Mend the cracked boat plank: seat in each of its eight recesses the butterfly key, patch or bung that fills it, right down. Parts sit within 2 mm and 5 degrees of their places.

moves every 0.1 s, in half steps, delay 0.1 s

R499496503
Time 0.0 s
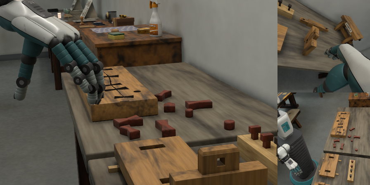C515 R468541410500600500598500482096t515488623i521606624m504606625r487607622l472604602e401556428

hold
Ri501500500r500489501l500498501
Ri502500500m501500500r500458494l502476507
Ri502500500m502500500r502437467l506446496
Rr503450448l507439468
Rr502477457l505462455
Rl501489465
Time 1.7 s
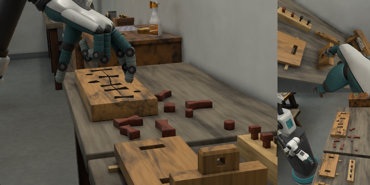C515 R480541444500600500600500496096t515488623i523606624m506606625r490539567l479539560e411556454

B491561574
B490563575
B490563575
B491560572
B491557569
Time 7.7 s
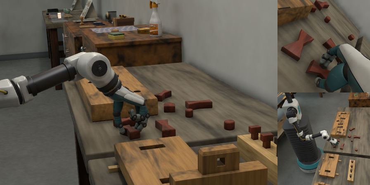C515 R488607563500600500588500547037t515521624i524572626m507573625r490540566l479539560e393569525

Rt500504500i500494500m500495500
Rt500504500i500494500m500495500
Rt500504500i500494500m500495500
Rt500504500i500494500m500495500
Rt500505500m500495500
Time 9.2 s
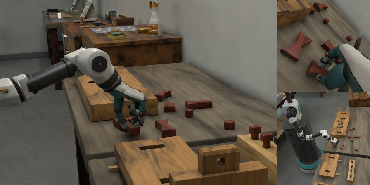C515 R488602562500600500588500547015t515530624i524559626m506561625r490540561l479540555e394568524

R494404559500470500500
R490422590500456500500
R487448607500444500500r500501498l500501498
R490466611500440500500
R489486609501438502500
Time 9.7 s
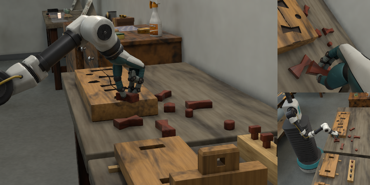C515 R487582578501600500571500571015t515530624i524559626m506561625r490541557l479541552e403565536

R487496607500438500500r499502499l500501500
R485500608500440500500
R483500609502440499500
R483506602502444499500
R483516588500452500500
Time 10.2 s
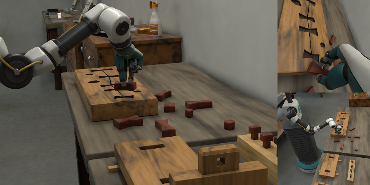C515 R485582606500600500525500597015t515530624i524559626m506561625r490543556l478542551e411558558

R487526557500468500500
R492530528500484500500
R496522508
hold
hold
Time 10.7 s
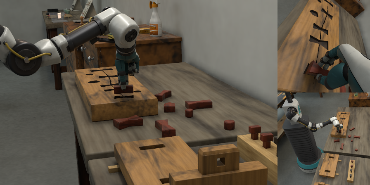C515 R483588619499600500500500600015t515530624i524559626m506561625r490543556l478542551e413552567

hold
R496500501501502497500
R495502504503504495500
R495506504503506497500
R497508503501504497500
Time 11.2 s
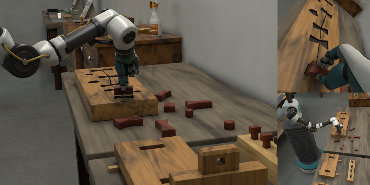C515 R482589619502600501502499600015t515530624i524559626m506561625r490543556l478542551e412553567

R498506501
hold
hold
hold
R498500501501500502500
R498502501499500503500
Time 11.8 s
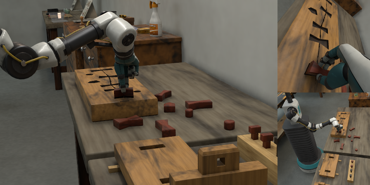C515 R482591619502600501503499600015t515530624i524559626m506561625r490543556l478542551e411554567

R498506501
R496506501
R496510499
R496510501
R498508501
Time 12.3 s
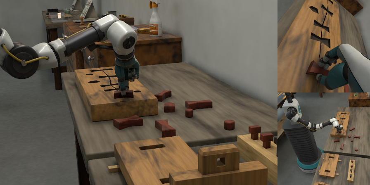C515 R482593619501600501503499600015t515530624i524559626m506561625r490543556l478542551e411554567

R498506501
hold
R496502499
hold
hold
R498500501t501504499i499497499m500498499
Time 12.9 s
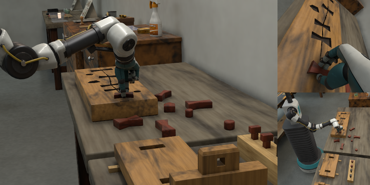C515 R482594619501600501503499600015t515530624i524559626m506561625r490543556l478542551e411554567

R498498501t501500500i500500501m500499500
R498496501t500498500i500502500m500502500
R496492499t500496500i500505500m500505500
R497472499500502500500t500490500i501515500m500512500r500499502l500499501
R503450495500506500500t500489500i500515500m500512500r501497503l501498505
R517442473500524500500t500494500i500510500r500499505l500499503
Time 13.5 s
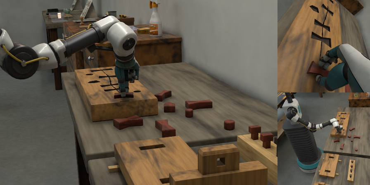C515 R482593619501600501503499600026t515525624i524565626m506567625r490543556l478542551e411554567

R531448448500542500500r500499503l501498504
R540466430500554500500r500500502l501498503
R543478427500560500500r500500502l501499503
R543492425500562500500r500500502
R542496423500562500500r500500502l500500502
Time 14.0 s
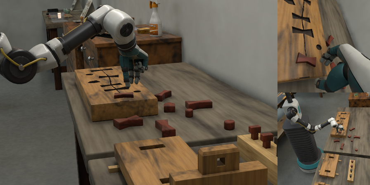C515 R490583606501600501538499593042t515519624i524575626m506575625r490541562l479539557e411557559

R543500420500560500500r500500502
R543498420500560500500r500500502
R543498420500560500500r500500502
R543498420498562501500
R546506422498560501500
